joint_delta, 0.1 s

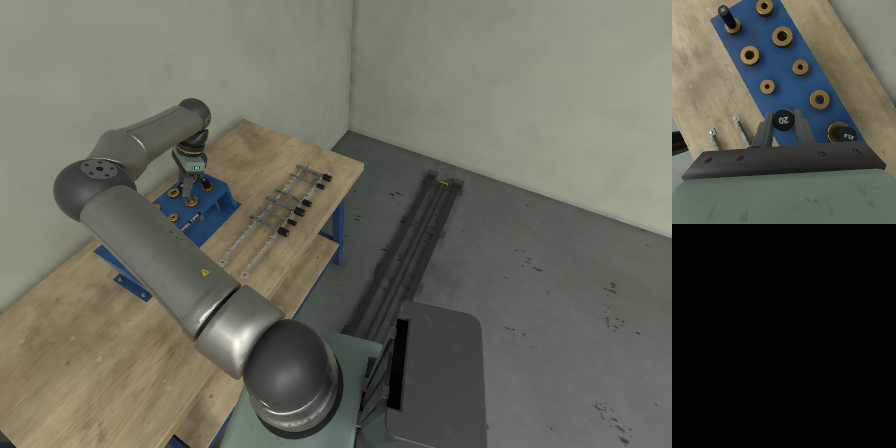R joints 18 70 -64 75 -97 -92 44, 514 -402 192, 30 37 -88, 76 -65 -1, 27. Torso joints 584. Base. Camera -50 78 827, 14 -58 -80, -97 -24 0

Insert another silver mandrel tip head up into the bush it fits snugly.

R502522506502518512487473 B500500500
